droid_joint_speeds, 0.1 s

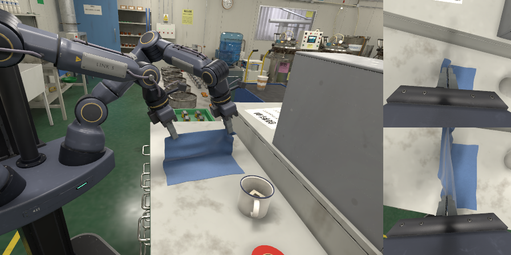R joints -56 54 4 71 -17 49 7, 386 295 114, 21 35 -91, 86 -50 0, 2. L joints 57 30 60 85 -67 72 -114, 509 467 113, 22 30 -93, 81 -59 0, 3. Torso joints 576. Camera 790 -213 456, -50 75 -43, 82 57 6

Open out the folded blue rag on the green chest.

[-0.19, 0.17, -0.06, 0.13, -0.04, -0.27, 0.25, 1.00, 0.47, 0.03, 0.14, 0.34, -0.12, -0.29, 0.02, 0.94, 0.001]
